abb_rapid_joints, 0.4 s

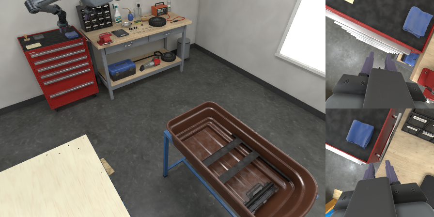R joints 29 46 -53 121 -66 -58 117, 429 -165 1168, 47 10 -88, 20 -98 0, 31. L joints 64 55 -102 124 -44 -52 130, 408 200 1147, 47 -6 -88, -13 -99 0, 33. Torso joints 753. Base. Camera -1676 1511 2049, 39 -63 -68, -85 -53 0
T_ROB_R: MoveAbsJ [29.1,45.8,-53.1,120.9,-66.2,-58.3,117.4], vmax, fine, tool0;
T_ROB_R: g_MoveTo 31.5;
T_ROB_L: MoveAbsJ [64.3,55.3,-102.3,123.7,-43.8,-51.8,129.6], vmax, fine, tool0;
T_ROB_L: g_MoveTo 32.9;
Set_torso [753.2];
Set_base [0.0,0.0,0.0];

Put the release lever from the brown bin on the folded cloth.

T_ROB_R: MoveAbsJ [29.0,46.0,-53.1,121.0,-66.1,-58.4,117.4], vmax, fine, tool0;
T_ROB_L: MoveAbsJ [64.3,55.4,-102.3,123.8,-43.6,-52.0,129.5], vmax, fine, tool0;
Set_base [-98.1,26.2,1.7];
